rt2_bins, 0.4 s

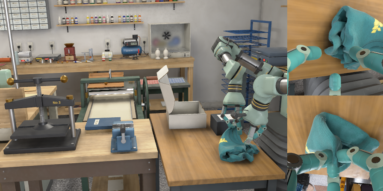R 379 -18 106, 10 27 -96, -87 49 4, 2, tips 0 -10 144, 9 4 142, -7 1 142. L 386 156 129, 9 -36 -93, 61 -72 34, 45, tips 0 31 147, 26 -15 146, -27 -15 147. Base. Camera 859 1251 622, -7 -96 -27, -100 8 -3

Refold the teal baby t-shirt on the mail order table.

0 132 127 133 118 121 161 236 128 128 128 128 128 128 128 128 128 126 124 127 128 148 180 174 128 128 128 128 128 128 128 128 128 128 128 128
